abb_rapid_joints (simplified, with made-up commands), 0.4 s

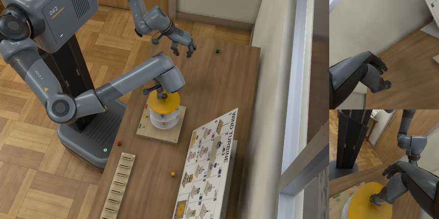R joints 59 31 -55 90 104 -88 -73, 465 27 226, -4 2 -100, -74 67 4, 71, tips 30 4 124, 28 92 125, 6 93 125, -13 40 67. L joints -12 42 -29 132 -7 -83 70, 429 259 160, 3 2 -100, -89 -46 -4, 30, tips 17 -23 124, 26 -70 125, 6 -70 124, -13 -40 67. Torso joints 756. Base. Camera 906 -564 1337, -29 40 -87, 84 55 -2
T_ROB_R: MoveAbsJ [59.2,30.8,-55.4,90.3,103.8,-87.6,-72.8], v10, fine, tool0;
T_ROB_R: g_MoveTo 71.5;
T_ROB_R: Set_thumb [30.0,4.2,123.5];
T_ROB_R: Set_index [27.7,91.7,125.3];
T_ROB_R: Set_middle [5.6,92.6,124.9];
T_ROB_R: Set_ring [-13.1,40.1,66.6];
T_ROB_L: MoveAbsJ [-11.8,41.9,-28.6,131.9,-7.1,-83.4,69.9], v10, fine, tool0;
T_ROB_L: g_MoveTo 30.1;
T_ROB_L: Set_thumb [17.0,-23.4,123.7];
T_ROB_L: Set_index [25.6,-70.3,124.8];
T_ROB_L: Set_middle [5.6,-69.7,124.2];
T_ROB_L: Set_ring [-13.1,-40.3,66.6];
Set_torso [756.1];
Set_base [0.0,0.0,0.0];

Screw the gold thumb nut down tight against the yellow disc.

T_ROB_R: MoveAbsJ [61.1,30.8,-54.8,84.6,105.8,-93.9,-84.0], v100, fine, tool0;
T_ROB_R: Set_thumb [14.3,-0.6,123.3];
T_ROB_R: Set_index [27.1,85.7,124.8];
T_ROB_R: Set_middle [5.6,84.6,124.4];
T_ROB_R: Set_ring [-13.2,40.1,66.7];
T_ROB_L: MoveAbsJ [-12.0,41.9,-29.1,132.6,-7.8,-83.9,70.1], v40, fine, tool0;
T_ROB_L: g_MoveTo 30.2;
T_ROB_L: Set_thumb [17.1,-23.4,123.7];
T_ROB_L: Set_index [25.2,-70.4,124.8];
T_ROB_L: Set_middle [5.6,-69.8,124.2];
T_ROB_L: Set_ring [-13.2,-40.3,66.2];
Set_base [1.0,0.0,0.4];
